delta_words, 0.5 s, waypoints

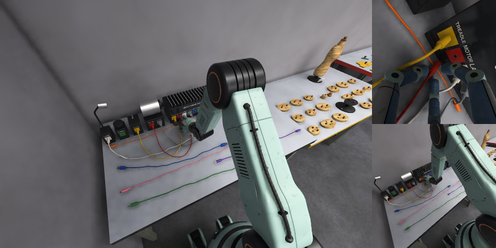R -16 659 592, -37 60 71, 63 -41 66, 23, tips 0 -19 147, 20 11 147, -15 9 146. Base. Camera 681, 0 75 67, 100 0 0

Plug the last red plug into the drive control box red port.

R left 6 away 13 tipnear 2 ccw 1 tipright 1 open 1t500500500i500500500m498500501 B500500500
